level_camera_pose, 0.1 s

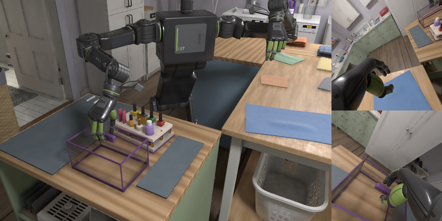R -201 550 777, 0 100 0, -49 0 -87, 33, tips 14 23 125, 24 71 125, 7 71 125, -10 40 66, -21 39 60. L 447 373 1124, 0 100 -1, 17 1 99, 32, tips 15 -23 124, 24 -70 125, 7 -70 125, -10 -41 66, -21 -39 60. Base. Camera 698, 0 50 87, 100 -1 0
R450637444500600500451500413033t500500500i500500500m500500500r500500500l500500500 L612593531500600499517501599032t500500500i500500500m500500500r500500500l500500500 B500500500

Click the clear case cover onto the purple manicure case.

R450639444500600500450500413033i500499500m500499500 Li500501500m500501500
